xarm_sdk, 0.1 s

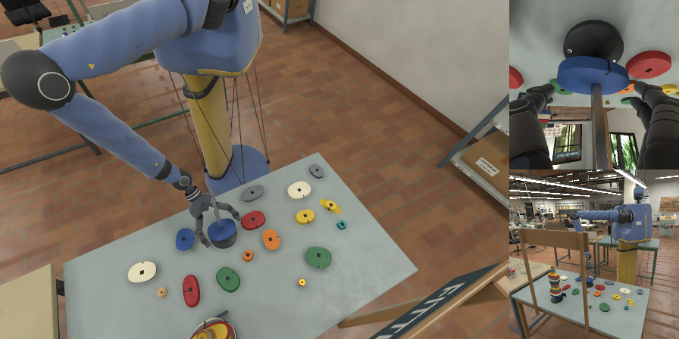R 229 -763 92, 61 -29 -74, 51 86 9, 137, tips 0 -81 176, 15 79 178, -15 79 178. Base. Camera 476 -1096 1076, -16 55 -82, 96 27 -1
arm.set_servo_cartesian([229.4, -762.6, 92.4, 173.2, 42.1, 144.9])
arm.set_gripper_position(767)
arm.move_thumb(0.0, -80.9, 176.3)
arm.move_index(15.2, 79.2, 178.1)
arm.move_middle(-15.2, 78.8, 178.0)
base.move(0.0, 0.0, 0.0)

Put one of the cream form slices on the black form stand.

arm.set_servo_cartesian([218.6, -747.0, 105.0, 173.2, 42.2, 144.9])
arm.move_thumb(0.0, -81.2, 176.1)
arm.move_index(15.2, 79.2, 178.0)
arm.move_middle(-15.2, 79.2, 177.8)
base.move(-0.2, 0.0, 0.0)
